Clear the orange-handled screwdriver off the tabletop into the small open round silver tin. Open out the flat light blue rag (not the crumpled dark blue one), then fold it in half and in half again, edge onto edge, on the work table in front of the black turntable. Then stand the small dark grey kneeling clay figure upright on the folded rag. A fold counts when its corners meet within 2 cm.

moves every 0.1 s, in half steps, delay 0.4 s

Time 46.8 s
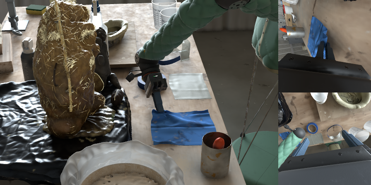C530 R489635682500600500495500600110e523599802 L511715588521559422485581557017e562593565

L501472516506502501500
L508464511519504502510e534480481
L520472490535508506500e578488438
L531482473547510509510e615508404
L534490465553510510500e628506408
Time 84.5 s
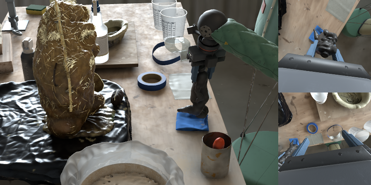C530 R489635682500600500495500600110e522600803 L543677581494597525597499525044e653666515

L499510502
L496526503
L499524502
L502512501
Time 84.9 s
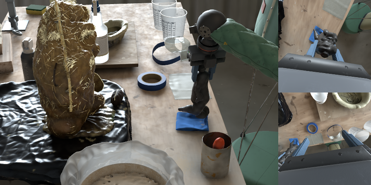C530 R489635682500600500495500600110e522600803 L544677581495597525598500522044e653666515

L504508502
L504508502502500501500
L504502502
hold
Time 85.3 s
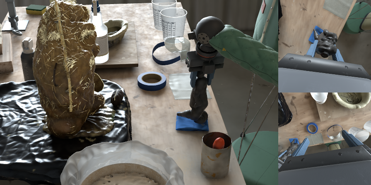C530 R489635682500600500495500600110e522600803 L543683581495597525597500522044e654669515

hold
hold
L502492501
hold
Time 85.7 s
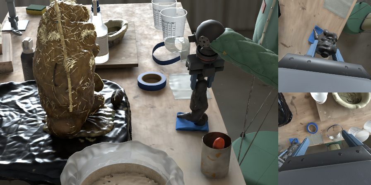C530 R489635682500600500495500600110e522600803 L543684581494597526597500522044e654670515

hold
hold
L504492502
hold
hold
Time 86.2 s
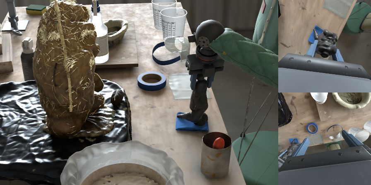C530 R489635682500600500495500600110e522600803 L543684581494596526597500522044e654670515

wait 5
L504496502500500500534
hold
hold
hold
L503498499500500500503
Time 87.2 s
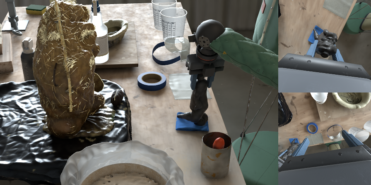C530 R489635682500600500495500600110e522600803 L543684581494596526597500522045e654671515

L506492483
L512484461498500499504
L514476447
L516464439500500500500
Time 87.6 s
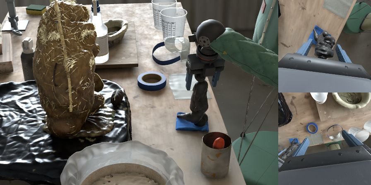C530 R489635682500600500495500600110e522600803 L543684580494596526597500522081e654671515

L518450435
L518440433
L516444443e499486497
L514454458e504476495
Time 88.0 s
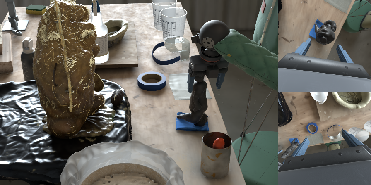C530 R489635682500600500495500600110e522600803 L546679569495597526597500522085e657678517

L509472477e504478495
hold
L502496501
hold
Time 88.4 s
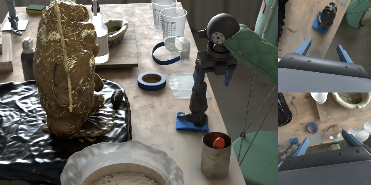C530 R489635682500600500495500600110e522600803 L549669557495596526597499522085e657678517

hold
hold
hold
hold
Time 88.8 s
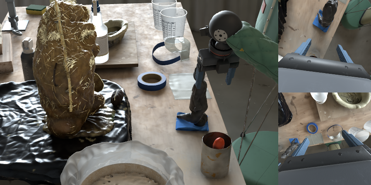C530 R489635682500600500495500600110e522600803 L549667555495597525597499522085e658678517

hold
hold
hold
hold
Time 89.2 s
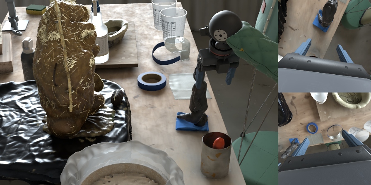C530 R489635682500600500495500600110e522600803 L549667555495597525597499522085e658678517

hold
hold
hold
hold
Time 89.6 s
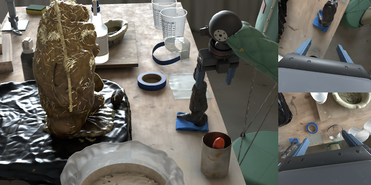C530 R489635682500600500495500600110e522600803 L549667555495597525597499522085e658678517

done
